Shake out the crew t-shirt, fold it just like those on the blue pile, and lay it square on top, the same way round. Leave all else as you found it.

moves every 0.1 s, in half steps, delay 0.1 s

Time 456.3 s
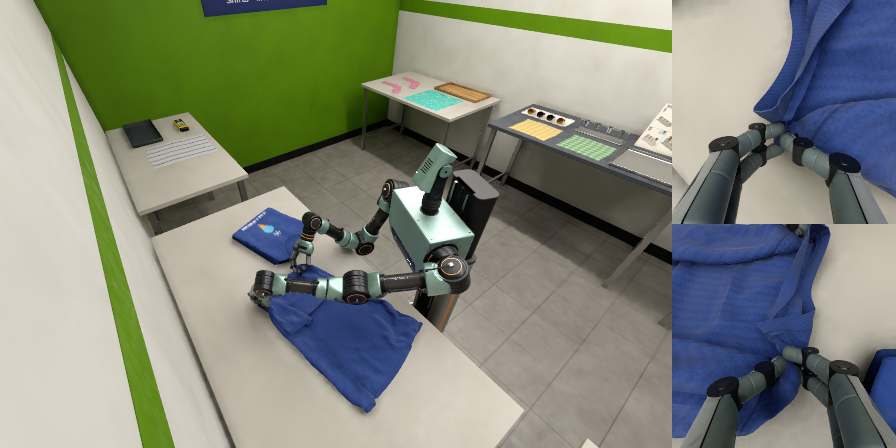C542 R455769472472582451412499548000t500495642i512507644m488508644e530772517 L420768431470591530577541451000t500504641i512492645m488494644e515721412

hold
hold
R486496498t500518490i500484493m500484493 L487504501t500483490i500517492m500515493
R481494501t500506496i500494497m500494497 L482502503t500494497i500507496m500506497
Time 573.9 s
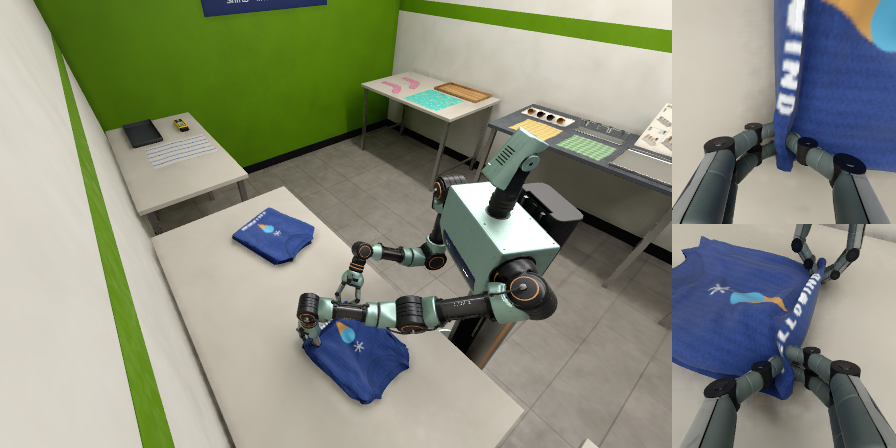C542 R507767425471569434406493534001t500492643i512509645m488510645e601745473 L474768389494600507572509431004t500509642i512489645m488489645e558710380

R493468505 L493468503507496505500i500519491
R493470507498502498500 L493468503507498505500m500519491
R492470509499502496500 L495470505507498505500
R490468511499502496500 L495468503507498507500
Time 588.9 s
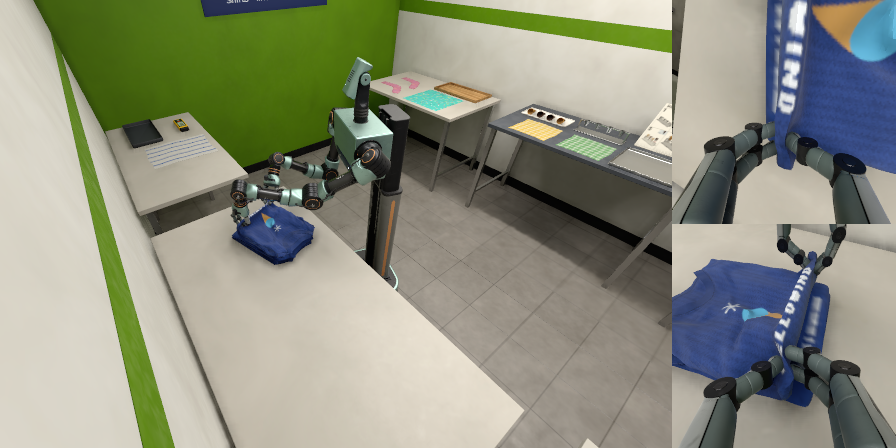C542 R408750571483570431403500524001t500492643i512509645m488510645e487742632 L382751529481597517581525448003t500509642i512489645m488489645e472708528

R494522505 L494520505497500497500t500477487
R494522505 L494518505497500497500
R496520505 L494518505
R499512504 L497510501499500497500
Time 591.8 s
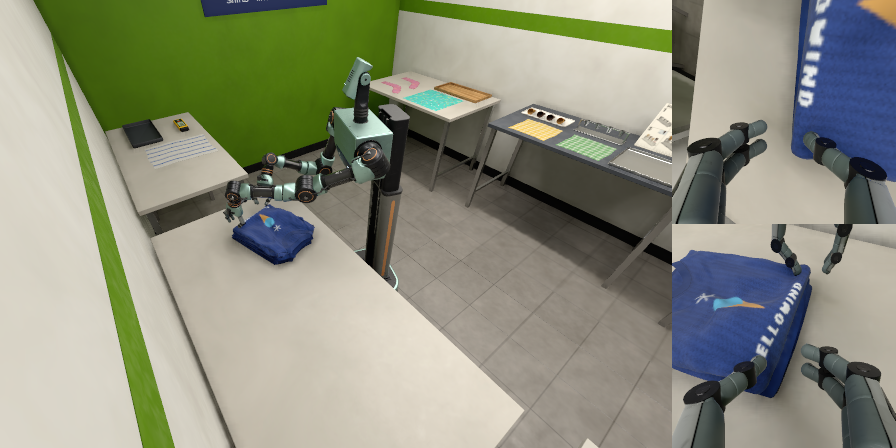C542 R397753577483570431403500525037t500472646i512527647m488527647e478739641 L372753536475595521579532448039t500530646i512474647m488474646e466697527

R508456515t500498500i500502500 L506456489511502512500t500501500i500498500m500498500
R512452516m500501500 L509450484513502512500t500501500
R514448517t500498500i500502500m500502500 L511450485513502512500i500498500m500498500
R513448519 L511450485513502512500t500501500
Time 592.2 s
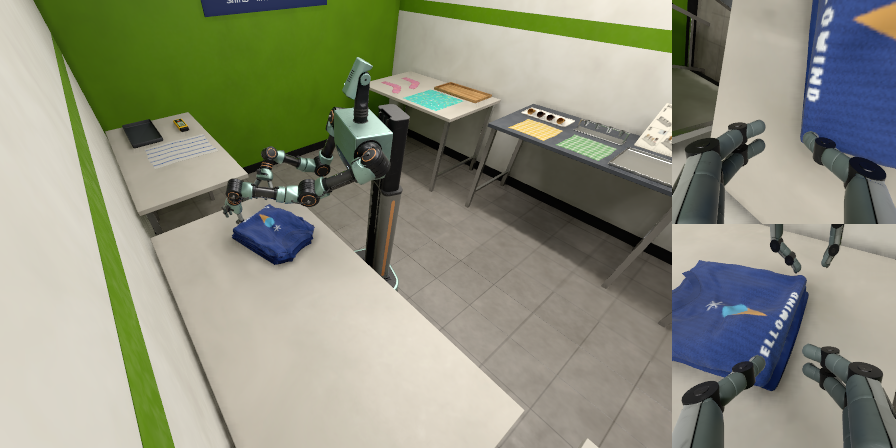C542 R398744580483570431403500525041t500470646i512529647m488528647e475738646 L372744535468590529575543450041t500530646i512471647m488472647e470704526

R513450519t500498500i500502500m500502500 L509452486513502511500t500502500i500498500m500498500
R511452518 L507450485513502511500
R512454516t500499500 L507454485513502511500
R509468511 L507470490508502507500
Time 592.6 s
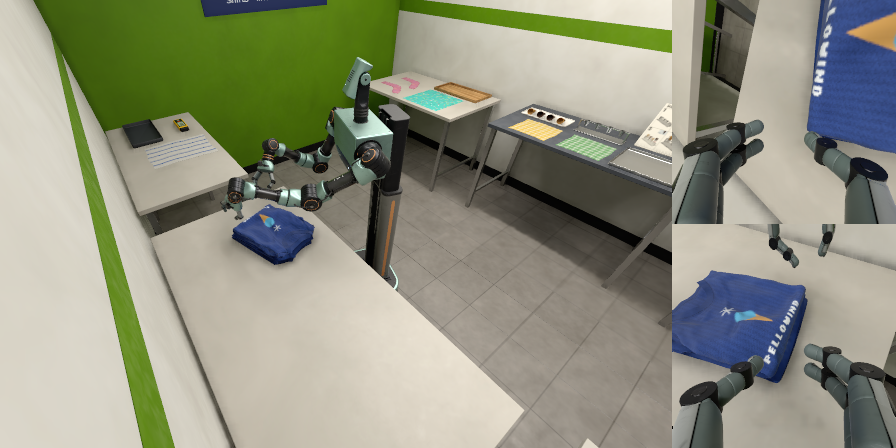C542 R400735584483570431403500525044t500469646i512530647m488530647e472736650 L373735532462585536571552453044t500531646i512470647m488470647e471707523

L506488495
hold
hold
R501492509503500503500t500496500i500504500m500504500 L524490485501500503500t500504500i500496500m500496500
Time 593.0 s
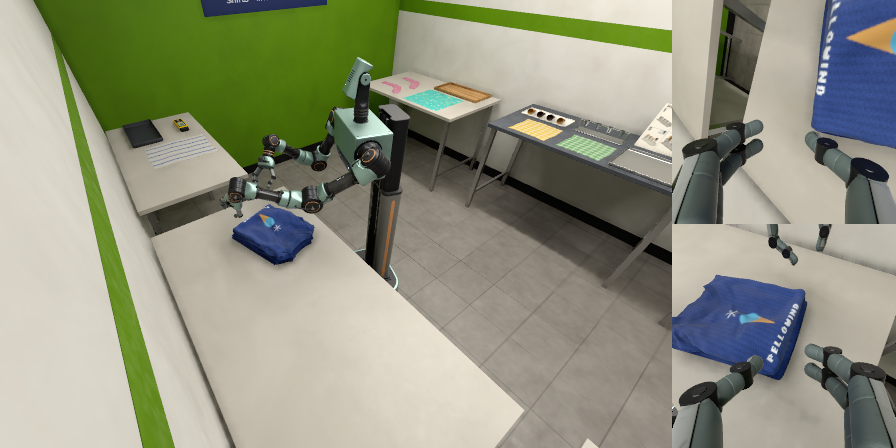C542 R401731585483570431403500525045t500468646i512531647m488530647e470735653 L373731531460583540569556454045t500532646i512470647m488470647e472707522

R502484520505500506500 L548482469503498503500
R502478526506500506500t500493500i500507500m500507500 L561478459t500507500i500493500m500493500
R504478527506502506500t500497500i500503500m500504500 L561478459504498501500t500503500i500497500m500497500
R503480524506502506500t500493500i500507500m500507500 L559478460504498501500t500507500i500493500m500493500
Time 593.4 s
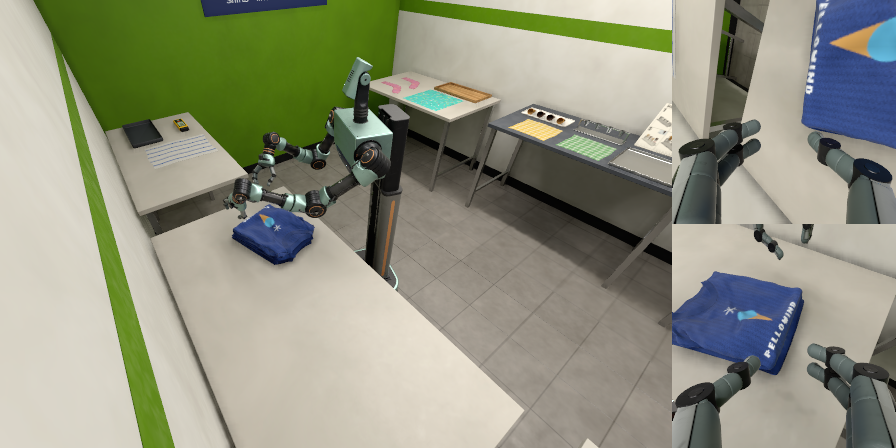C542 R400729589481572433403497525052t500464646i512534647m488534647e469734657 L380729526458581540569557456053t500536646i512466647m488466647e476713519

R503482524506500506500t500497500i500504500m500504500 L557480459504498501500t500503500i500496500m500496500
R502482526508500507500t500492500i500508500m500508500 L557480459504500501500t500508500i500492500m500492500
R502480526508500507500t500497500i500504500m500504500 L559480460504500501500t500503500i500496500m500496500
R503480524507500504500t500491500i500508500m500509500 L558478462504498501500t500508500i500492500m500491500
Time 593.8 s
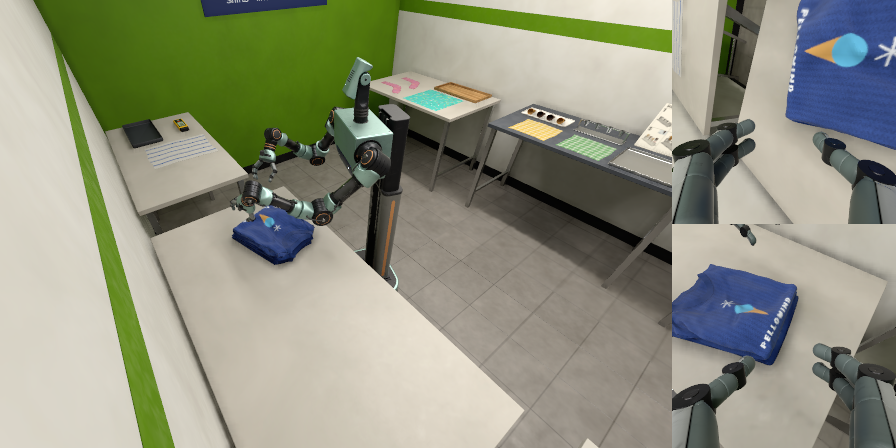C542 R401725595477575438404491525067t500457646i512542647m488541647e468730665 L393724517456580542568560458067t500543646i512459647m488459647e484721511

R502480526507500504500t500496500i500504500m500504500 L559478460504498501500t500504500i500496500m500496500
R502480526506500506500t500491500i500509500m500509500 L557480459504498501500t500509500i500491500m500491500
R502480526506500506500t500496500i500504500m500504500 L557480459504500501500t500504500i500496500m500496500
R502482526506500506500t500491500i500509500m500508500 L559478460504500501500t500509500i500491500m500491500
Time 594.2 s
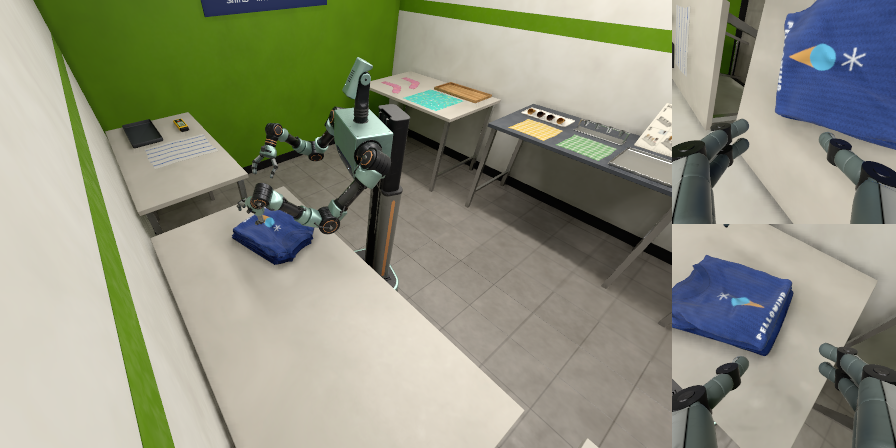C542 R400722599474576441404487524078t500452646i512547647m488547647e466727670 L403721510455578543568561460078t500548646i512453647m488453647e490723503

R502482526508502507500t500497500i500503500m500503500 L559478460503498503500t500503500i500497500m500497500
R505482525508502507500t500492500i500509500m500509500 L559480460503498503500t500509500i500491500m500492500
R504480527506500506500t500498500i500503500m500503500 L560478458504498501500t500502500i500498500m500498500
R502480526506500506500t500491500i500509500m500509500 L559478460504500501500t500509500i500491500m500491500
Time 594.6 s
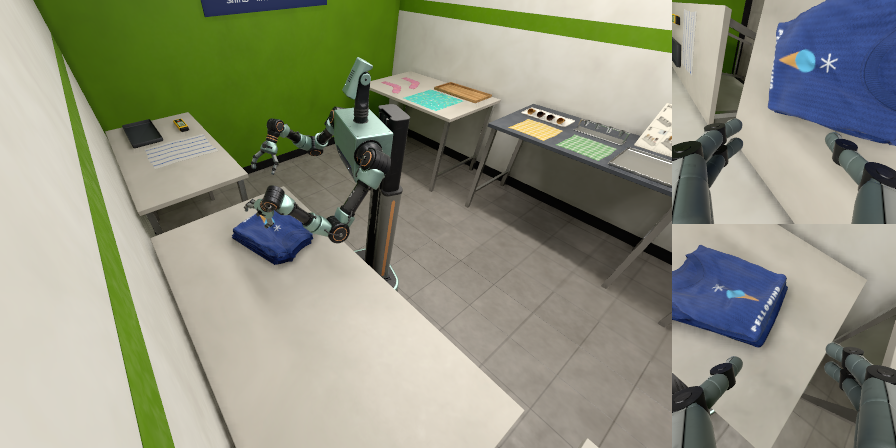C542 R401718605470578446405480524096t500443646i512556647m488556647e465721679 L416716501453576544568563463096t500557646i512444647m488444647e503724486

R502480526506500506500t500497499i500502499m500502499 L558478462504500501500t500502500i500498500m500497500
R502480526506500506500t500490499i500509499m500509499 L556480461504498501500t500509499i500491499m500491499
R502482528506500506500t500497499i500503499m500503499 L558480457506498502500t500502499i500497499m500498499
R502482526506500506500t500492501i500510500m500510500 L559480460t500509500i500490500m500490500
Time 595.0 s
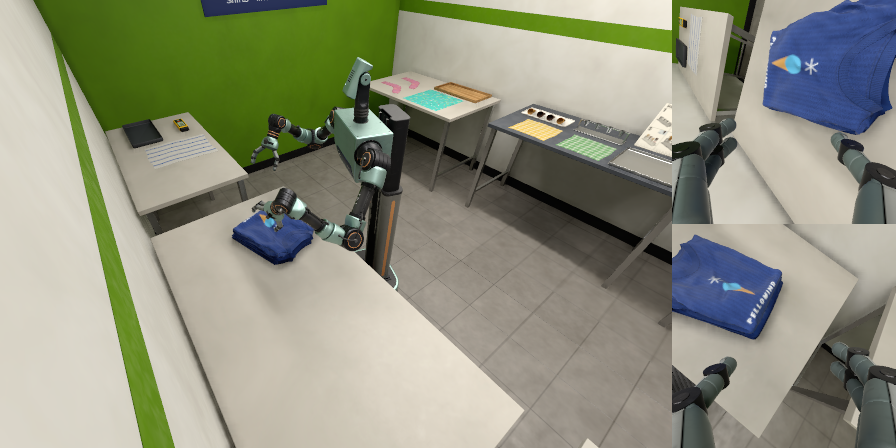C542 R401714611467579449406475523109t500436645i512563647m488562647e465713688 L427712492451575545568565465109t500563646i512438647m488438647e519718469

R504482527507502504500t500499500i500501500m500501500 L559478460503500503500t500502500i500498500m500498500
R504480527507502504500t500491500i500508500m500508500 L556480461503498503500t500509500i500491500m500491500
R503482524506500506500i500506500m500506500 L553482465t500507500m500494500
R501488517 L536486478504500501500
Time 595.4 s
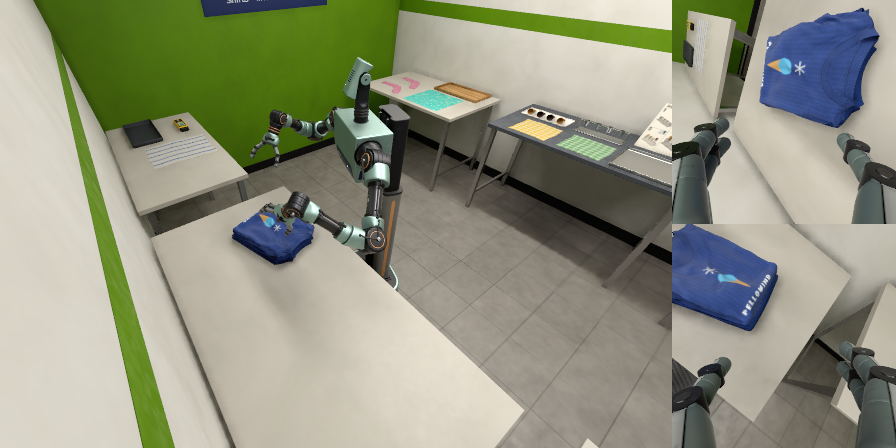C542 R401711615464580453407471523119t500431646i512568647m488568647e466707694 L437709485450573546567567467120t500569646i512432647m488432647e535707457

R501494509 L518492491502500501500
hold
hold
hold
